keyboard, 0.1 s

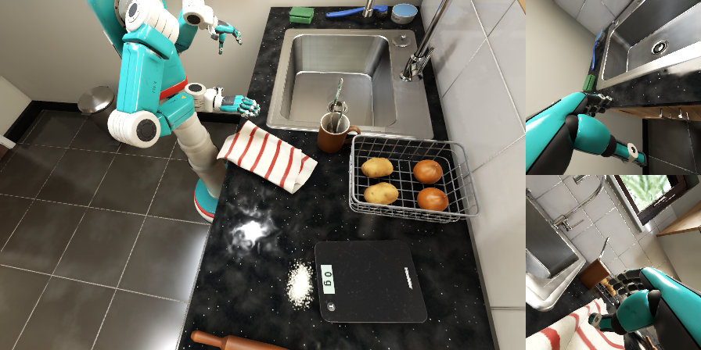R -81 534 496, 64 76 -10, 75 -65 -16, 41, tips 10 5 82, 13 56 82, 3 56 83, -8 56 80, -19 58 72. L -155 496 756, 0 100 0, -82 0 -58, 63, tips 10 8 81, 14 -69 82, 3 -70 83, -8 -70 80, -19 -69 68. Camera 625, -8 88 47, 100 9 0

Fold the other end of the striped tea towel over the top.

R> d11 r2 s9 i1 e2 j3
